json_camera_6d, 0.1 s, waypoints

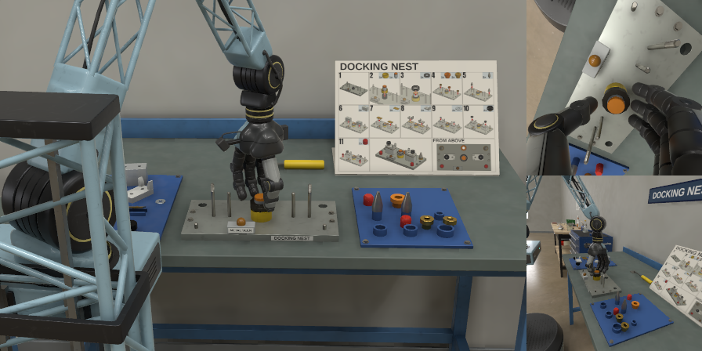R -4 42 1611, 2 92 39, -43 -35 83, 54, tips 0 -39 176, 30 36 178, 0 38 178, -30 37 177. Base. Camera 750, -1 -92 -40
{"arm": {"position": [-0.004, 0.042, 1.611], "rotation": [-0.902, 0.187, -0.389, -0.431, -0.349, 0.832], "gripper": 0.054, "thumb": [0.000, -0.039, 0.176], "index": [0.030, 0.036, 0.178], "middle": [0.000, 0.038, 0.178], "ring": [-0.030, 0.037, 0.177]}, "base": [0.000, 0.000, 0.000]}

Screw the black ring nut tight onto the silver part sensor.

{"arm": {"position": [-0.003, 0.042, 1.612], "rotation": [-0.628, 0.318, -0.710, -0.778, -0.238, 0.581], "gripper": 0.054, "thumb": [0.000, -0.040, 0.176], "index": [0.030, 0.036, 0.178], "middle": [0.000, 0.038, 0.178], "ring": [-0.030, 0.037, 0.178]}, "base": [0.000, 0.000, 0.000]}
